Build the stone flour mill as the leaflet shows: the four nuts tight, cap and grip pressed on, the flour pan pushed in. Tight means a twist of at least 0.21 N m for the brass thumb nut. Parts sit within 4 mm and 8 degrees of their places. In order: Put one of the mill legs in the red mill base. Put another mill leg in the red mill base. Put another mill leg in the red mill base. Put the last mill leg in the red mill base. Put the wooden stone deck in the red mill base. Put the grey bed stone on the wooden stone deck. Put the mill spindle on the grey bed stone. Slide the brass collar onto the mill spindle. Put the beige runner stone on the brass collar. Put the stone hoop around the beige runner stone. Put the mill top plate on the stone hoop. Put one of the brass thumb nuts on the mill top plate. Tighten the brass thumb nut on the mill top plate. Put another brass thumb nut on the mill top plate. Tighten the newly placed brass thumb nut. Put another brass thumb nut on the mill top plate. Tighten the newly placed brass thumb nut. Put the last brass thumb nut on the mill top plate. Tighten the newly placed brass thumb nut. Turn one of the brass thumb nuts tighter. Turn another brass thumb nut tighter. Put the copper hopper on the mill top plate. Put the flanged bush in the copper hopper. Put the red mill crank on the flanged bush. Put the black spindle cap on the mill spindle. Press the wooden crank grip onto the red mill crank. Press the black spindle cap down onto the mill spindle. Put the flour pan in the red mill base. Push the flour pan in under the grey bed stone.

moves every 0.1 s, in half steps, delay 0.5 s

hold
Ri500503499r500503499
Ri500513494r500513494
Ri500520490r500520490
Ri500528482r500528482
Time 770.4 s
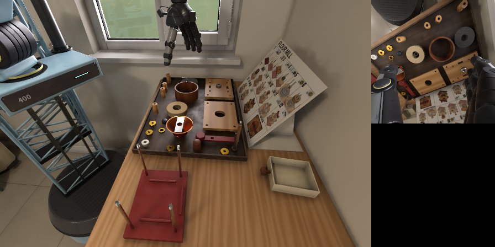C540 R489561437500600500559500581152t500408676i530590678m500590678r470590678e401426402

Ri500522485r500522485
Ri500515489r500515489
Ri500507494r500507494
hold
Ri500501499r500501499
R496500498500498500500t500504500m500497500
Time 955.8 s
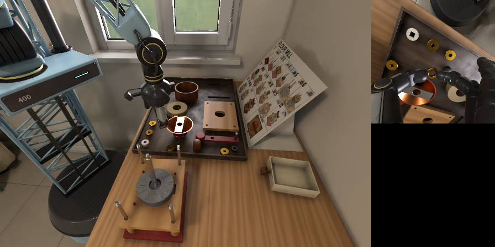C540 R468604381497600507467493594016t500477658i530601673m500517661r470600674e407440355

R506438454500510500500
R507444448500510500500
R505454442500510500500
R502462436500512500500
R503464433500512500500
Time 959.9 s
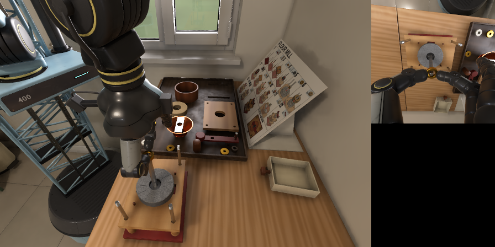C540 R473569310501600505508495600016t500477658i530600673m500517661r470600674e382436340

R500506500
R500508500
R500508500
R498506501
R498506501
R500506500
R500506500
R500508500
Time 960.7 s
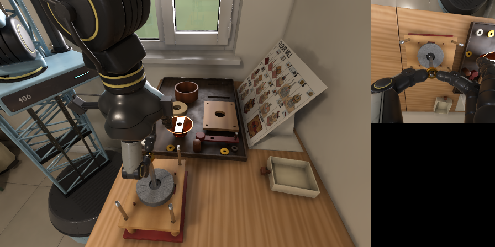C540 R473570310501600505508495600016t500477658i530600673m500517661r470600674e382436339

R500510500
R500512500
R500512500
R500512500
R500512500
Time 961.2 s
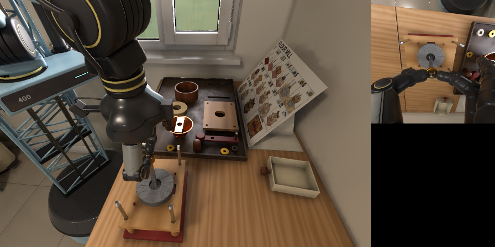C540 R473572310501600505508495600016t500477658i530600673m500517661r470600674e383437339

R500512500
R498512501
R498512501
R500512500
R500512500
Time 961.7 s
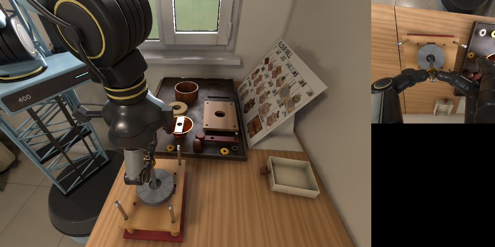C540 R473575310501600505508495600016t500477658i530600673m500517661r470600674e384438337

R500512500
R498512501
R500512500
R499512498
R499510498
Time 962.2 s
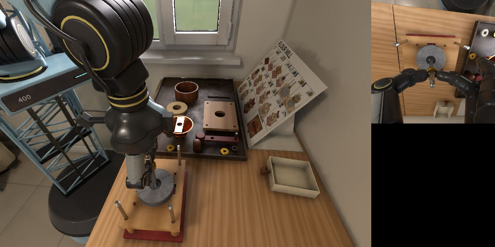C540 R473578310501600505508495600016t500477658i530600673m500517661r470600674e385439336

R500510500
R500510500
R500510500
R500510500
R500510500
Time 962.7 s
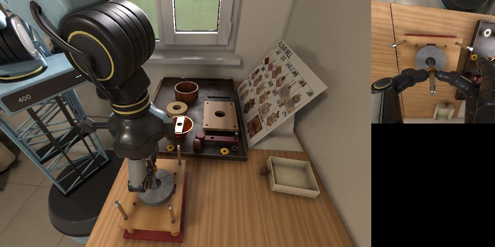C540 R473581310501600505508495600016t500477658i530600673m500517661r470600674e386441335

R500512500
R500512500
R500512500
R500512500
R500512500
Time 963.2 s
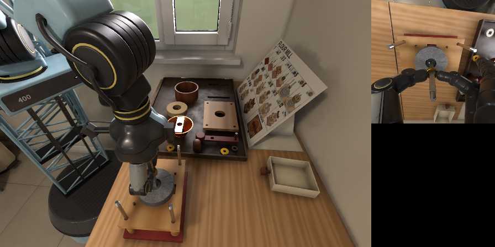C540 R473584310501600505508495600016t500477658i530600673m500517661r470600674e387442334

R500512500
R501512502
R501512502
R500512500
R499508498
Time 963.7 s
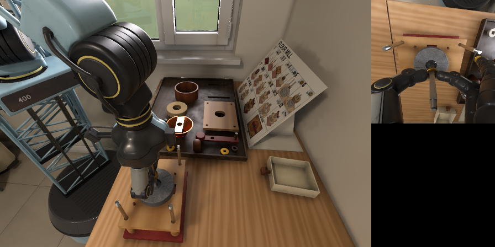C540 R473587310501600505508495600016t500477658i530600673m500517661r470600674e388443333

hold
R500500500t500503499m500493496
hold
Rm500494497
R500502500t500501499m500498499
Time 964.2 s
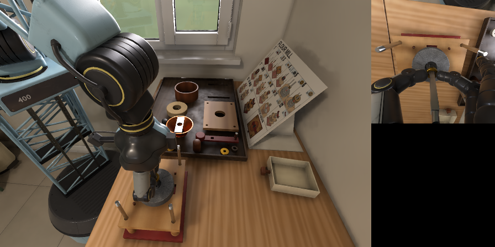C540 R473590310501600505508495600016t500477658i530600673m500517661r470600674e390445332

R498504501t500500499m500501500
hold
Rt500499500m500502501
R500494500t500498500i500504498m500504500r500504498
R499488498t500495500i500513492m500507500r500514491
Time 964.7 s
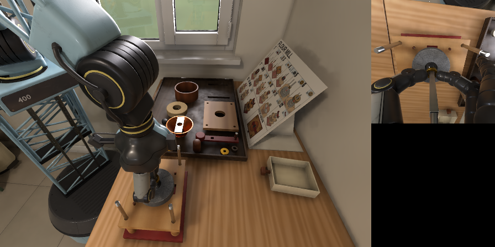C540 R473591310501600505508495600016t500477659i530600673m500516660r470600674e390445332

R500476500t500492500i500518488m500510499r500516490
R498464501t500490500i500518488m500511500r500516489
R498450501t500491500i500513491m500509500r500512491
R500438500t500495500m500506500r500509493
R500430500t500498500i500503498
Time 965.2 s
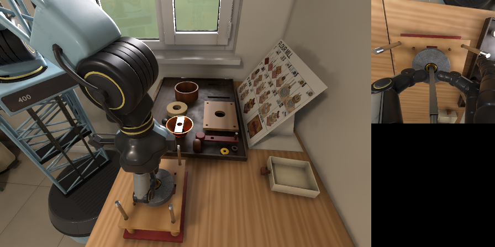C540 R473591310501600505508495600018t500476658i530601673m500518661r470600674e390445332

R500426497
R500428497r500501499
R503436497
R502452499i500501499
R501468502
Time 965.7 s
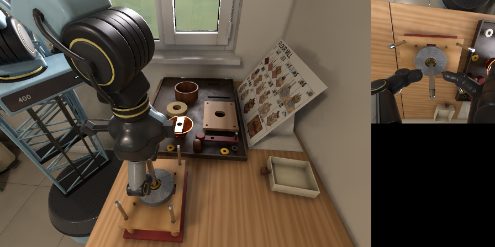C540 R473581310501600504508495600042t500466658i530623658m500531660r470621660e386440335

R500484500
hold
R500500500
hold
hold
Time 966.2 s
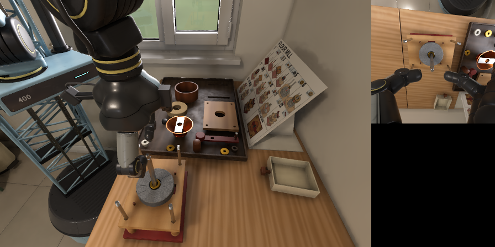C540 R473564309501600504508496600044t500465658i530624657m500532660r470624657e380434341

R500502510500502500500
R501502520500506500500
R506502539498514501500
R509504555498522501500
R509506575498526501500
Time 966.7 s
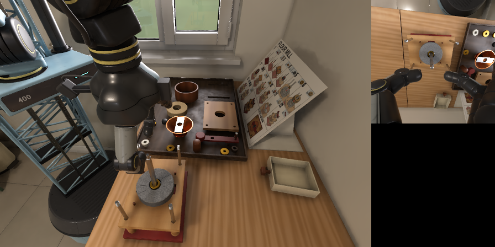C540 R473562309501600505508495600044t500465658i530625657m500532660r470625657e380434342

R507508585497530500500
R508506589497532500500
R507508587498532501500
R505508586498532501500
R507508587498532501500
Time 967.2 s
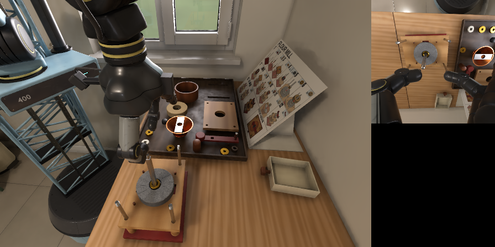C540 R474563317501600504517496598044t500465658i530625657m500532660r470625657e381432346

R509508591498532501500
R509514591498534501500
R509518588500532500500
R507522585500532500500
R507530582500532500500
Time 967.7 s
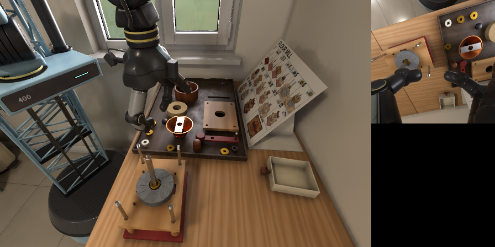C540 R476565338501600501544498590044t500465658i530625657m500532660r470625657e385427359

R509536581500532500500
R512542581500532500500
R514544581500532500500
R516546580500532500500
R515548578502532499500
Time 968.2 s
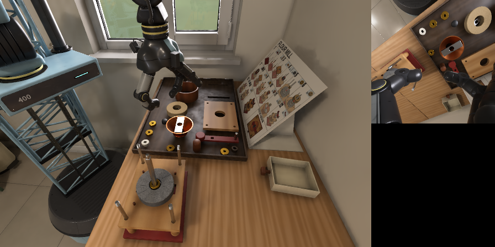C540 R478569361500600500568500573044t500465658i530625657m500532660r470625657e390425370

R515548578502532499500
R514550581500530500500
R512558578500526500500
R506566567500520497500
R499568550500512497500
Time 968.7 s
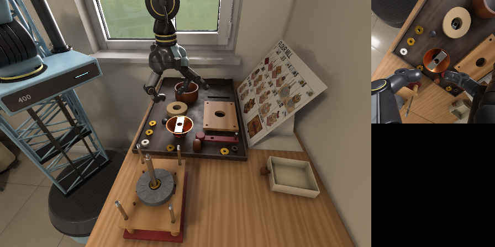C540 R481580382499600499587501550044t500465658i530625657m500532660r470625657e401428377

R495566538
R495552525
R495532517
R497512505500500500500
hold
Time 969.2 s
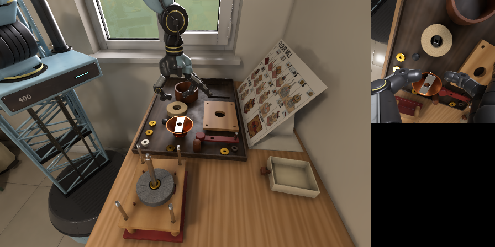C540 R485594402499600500596501526044t500465658i530625657m500532660r470625657e414434387

R500500500
hold
hold
Rt500495507i500496504m500506506r500496504
Rt500480517i500486511m500523516r500486511
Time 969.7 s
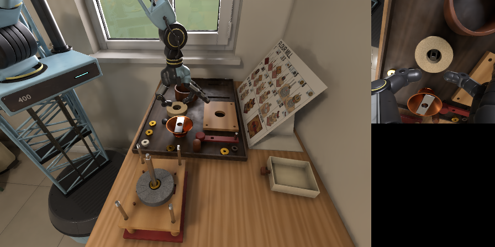C540 R484605408500600499597500524044t500465658i530625657m500532660r470625657e422440391

Rt500461520i500474517m500543518r500476516
Rt500454513i500475516m500548512r500476516
Rt500464504i500478511m500531503r500478511
Rt500479499m500513500
Rt500488497i500493503m500507499r500492503
Rt500493498
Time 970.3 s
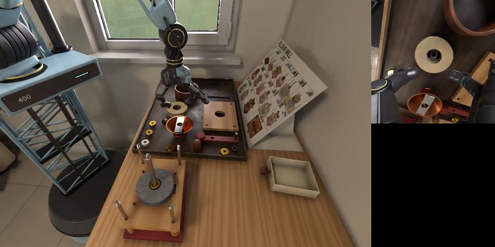C540 R484606408500600499597501524068t500455669i530617663m500546672r470617663e422440391

Rt500500498i500497500m500500499r500497500
R500500503t500506499i500494500m500494499r500494500
R499502506t500510500i500491500m500490500r500491500
R499504508t500510500i500490500m500490500r500491500
R498506510t500510500i500490500m500490500r500490500
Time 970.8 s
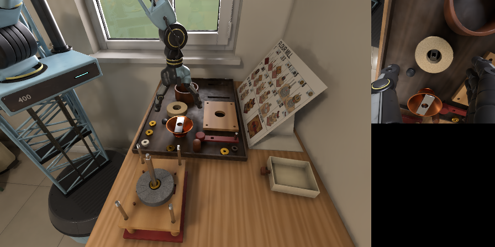C540 R484606408500600499597501524152t500411677i530591678m500589679r470591678e422440391

R496506508t500508500i500490500m500490500r500490500
R496506508t500506500i500495500m500496500r500495500
R498506510502500499500t500505500i500495500m500496500r500495500
R496508511t500497500i500498500m500499500r500498500
R496508511t500507502i500493501m500493501r500492501
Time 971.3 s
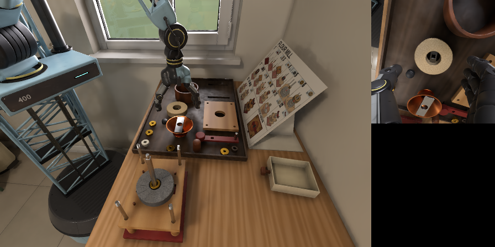C540 R484606409500600499597501524136t500419676i530579678m500578678r470580678e423440392

R498508510t500498500i500499500m500499500r500498500
R499508508t500503499
R498508507t500507500i500496500m500497500r500497500
R497508505t500499499i500501500m500501500r500501500
R497508505t500499500
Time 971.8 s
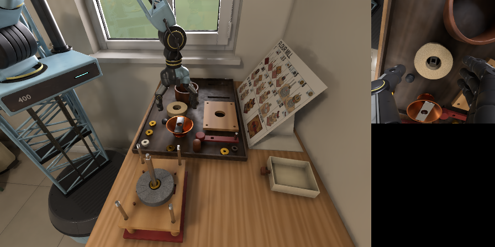C540 R483608412500600500597500524122t500425677i530571678m500571678r470571678e424441393

R498508504t500498499m500502499
R500510503
R500512503
R500512503
R500510503
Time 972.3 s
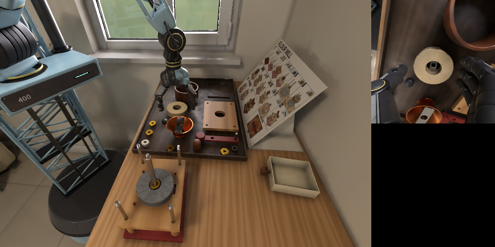C540 R482610414500600500597500524115t500430677i530568678m500568679r470568678e425442395

R500508500
hold
hold
hold
R502502499t500504500i500499499m500497500r500499499
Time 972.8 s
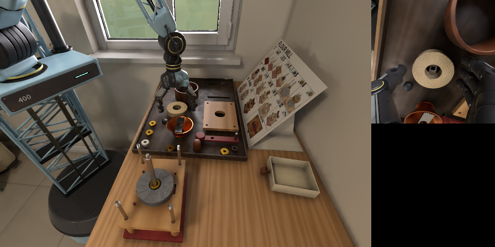C540 R482613415500600500597500524118t500429676i530570678m500569678r470569678e427443396

R502504496t500506500i500496499m500494500r500496499
R502504496i500496500r500496500
Ri500494500m500494500r500494500
Ri500494500m500494500r500494500
Rm500494500
Rt500502500i500494500m500494500r500494500
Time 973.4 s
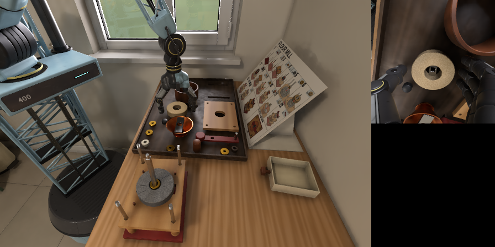C540 R482614415500600500597500524115t500430676i530569678m500568678r470568678e428444396

Rt500503500i500494500m500494500r500494500
Rt500504500i500494500m500494500r500494500
Rt500505500i500494500m500494500r500494500
Rt500505500i500494500m500500501r500494500
Rt500505500i500494500r500495500
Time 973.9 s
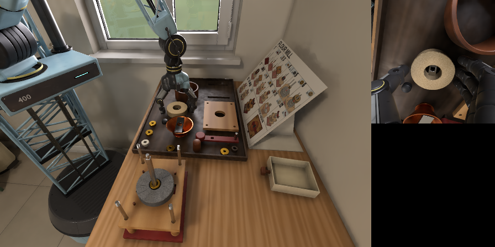C540 R482614414500600500597500524102t500434676i530561678m500559678r470561678e428445395

Rt500505500i500495500r500495500
Rt500505500i500495500r500495500
Rt500499500i500495500m500500499r500495500
Rt500499500i500495500r500495500
Rt500501500i500499500r500500501
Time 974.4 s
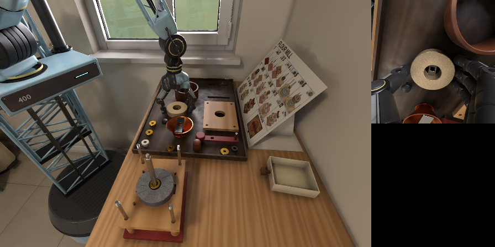C540 R482614414500600500597500524094t500439676i530553678m500556678r470552678e428445396

Rt500514500i500495500m500495500r500496500
Rt500526498i500490499m500489500r500490499
Rt500533495i500485498m500484499r500484497
Ri500484498m500484500
R501498502t500532495i500482498m500482499r500483497
R501496502
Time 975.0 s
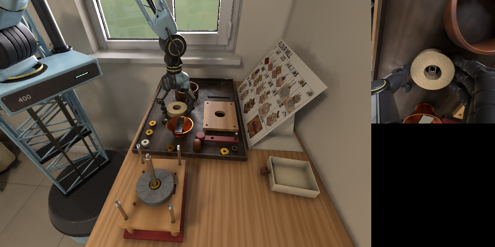C540 R482614414500600500597500524093t500440676i530548678m500557678r470547678e428445396

R501494502
R500490500
R500484500
R500478500
R500472500
R499468498
R499476498
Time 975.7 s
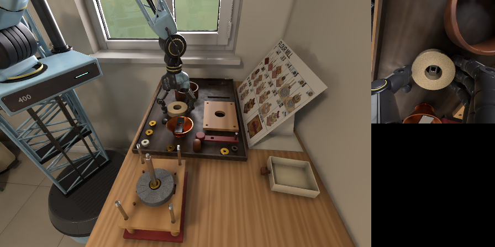C540 R483614414500600500597500524089t500444676i530547678m500556678r470546678e428444396

hold
hold
hold
R497488497
R498478494
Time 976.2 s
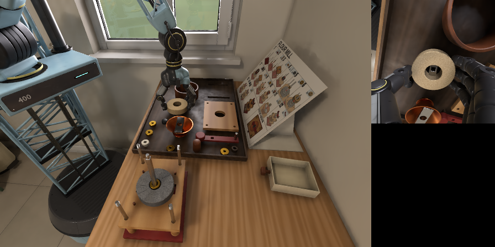C540 R483609414500600500597500524089t500444676i530547678m500556678r470546678e425441395

R497458490
R496440485500502500500
R496424480
R497418471500502500500
R498420460498504501500
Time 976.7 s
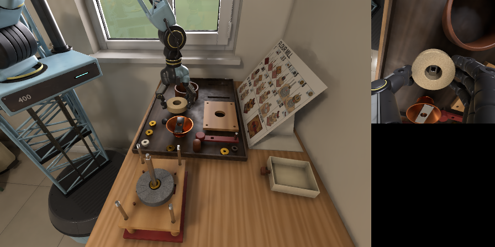C540 R482608414500600500597500524089t500444676i530547678m500556678r470546678e424440395

R494424448
R494432438500504500500
R493438431500504500500
R491450425500506500500
R490460421
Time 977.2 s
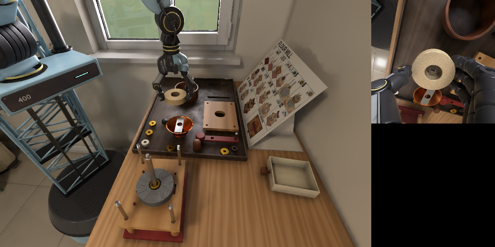C540 R482593410501600500597499523089t500444676i530547678m500556678r470546678e412432392

R489466416498506501500
R492466414
R491468417500506500500
R489470416
R487466418500506500500
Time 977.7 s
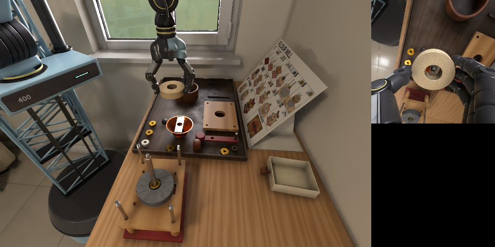C540 R480576394501600500598499520089t500444676i530547678m500556678r470546678e398425387

R486462419498506501500
R488464419498506501500
R489466416
R493468415500504500500
R495468414500506500500
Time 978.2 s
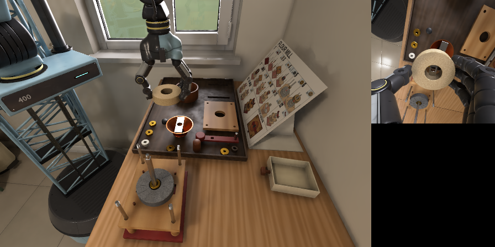C540 R478569372501600500599499515089t500444676i530547678m500556678r470546678e391423381

R497474414500506500500
R499480410500506500500
R496488410
R492496411498504501500e506514459
R495502414498504501500
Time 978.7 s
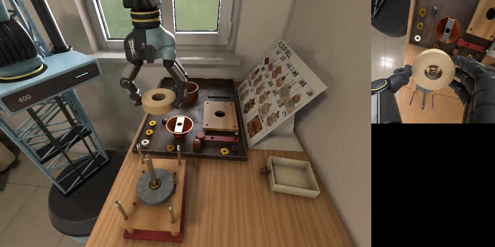C540 R475560351500600500599500511089t500444676i530547678m500556678r470546678e386422377

R499506413500506500500
R500508420
R496510431500504500500
R496510454
R499510473
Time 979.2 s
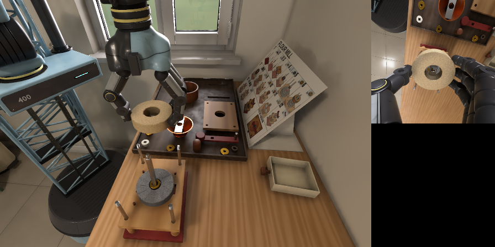C540 R474556329500600500600500507088t500444676i530547678m500556678r470546678e386424369

R500506490
hold
hold
hold
hold
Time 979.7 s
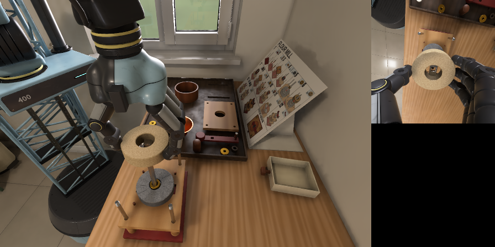C540 R473559310499600501600500503088t500444676i530547678m500556678r470546678e389429359

R498498504
hold
R498500504
R498502501
R498504501
R500504500
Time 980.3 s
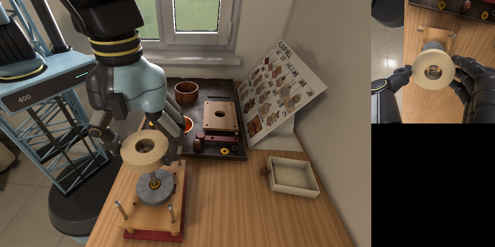C540 R473560309500600500600500503088t500444676i530547678m500556678r470546678e389429358

R500504500
R500504500
R498504501
R500504500
R500504500
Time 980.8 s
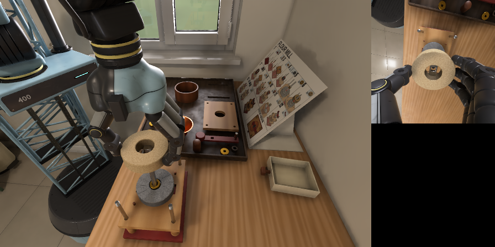C540 R473562309500600500600500503088t500444676i530547678m500556678r470546678e390429358

R500502500
hold
R500496500
hold
hold
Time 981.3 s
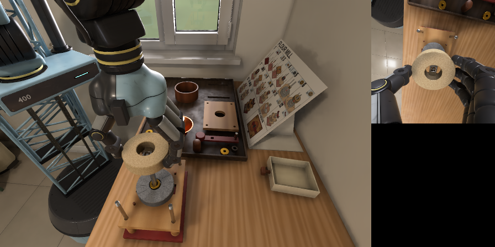C540 R473563309500600500600500503088t500444676i530547678m500556678r470546678e390430358

hold
R500498500
R499500498
R499502498
R497502500
R498502501
R498502501
R500502500
R500502500
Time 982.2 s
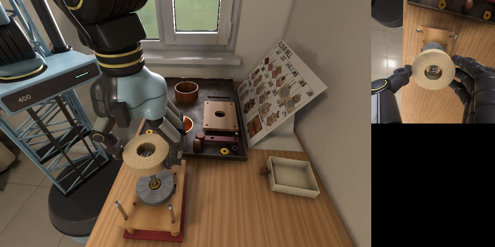C540 R473564309500600500600500503088t500444676i530547678m500556678r470546678e391430357

R500502500
R498504501
R498504501
R500504500
R500506500
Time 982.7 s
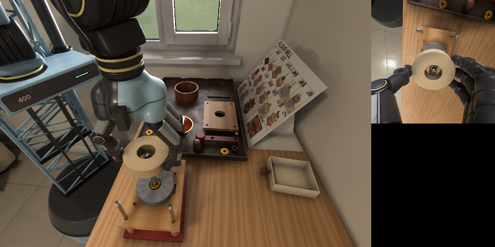C540 R473566309500600500600500503088t500444676i530547678m500556678r470546678e391430357

R500508500
R500510500
R500508500
R500508500
R497508500
